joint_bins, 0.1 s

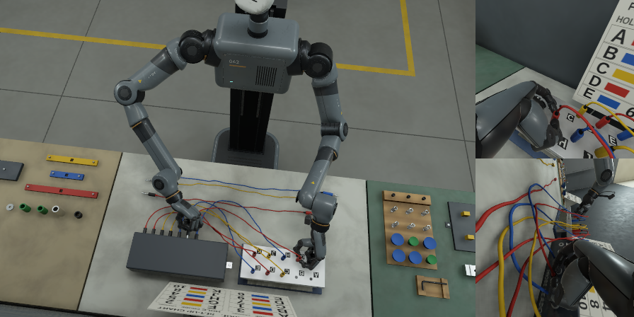R joints 35 60 -67 94 18 -2 -7, 641 -169 40, 71 0 -70, 14 98 14, 2, tips 16 32 107, 25 56 109, 6 44 66, -13 42 59. L joints 21 28 -15 90 20 -55 84, 709 241 115, 38 -60 -70, -74 -66 16, 3, tips 17 -32 108, 25 -56 108, 6 -45 64, -14 -43 57. Torso joints 730. Base. Camera 965 22 1394, -44 -3 -90, -12 99 3

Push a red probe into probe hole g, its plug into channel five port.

128 128 128 128 128 128 128 34 128 127 129 128 130 128 128 127 130 128 128 129 128 128 128 128 128 128 128 0 128 128 128 128 128 128 128 128 128 128 128 128 128 128 128 128
